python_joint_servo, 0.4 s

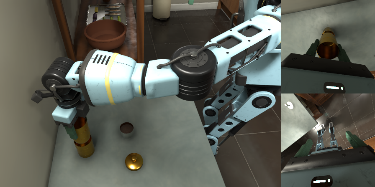R joints 102 29 -72 130 104 -104 102, 284 -95 316, 0 0 -100, 0 -100 0, 110. L joints 88 54 -81 49 85 -85 -5, 533 559 145, 0 0 -100, 0 -100 0, 57. Torso joints 505. Base. Camera 242 900 711, 18 -67 -72, -96 -27 0
right.servo_j([1.784, 0.515, -1.250, 2.270, 1.808, -1.809, 1.787])
right.gripper.move(0.110)
left.servo_j([1.541, 0.939, -1.414, 0.861, 1.486, -1.478, -0.083])
left.gripper.move(0.057)
torso.move(0.505)
base.move(0.000, 0.000, 0.000)

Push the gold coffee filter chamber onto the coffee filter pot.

left.servo_j([1.508, 0.925, -1.409, 0.840, 1.484, -1.446, -0.091])
left.gripper.move(0.046)
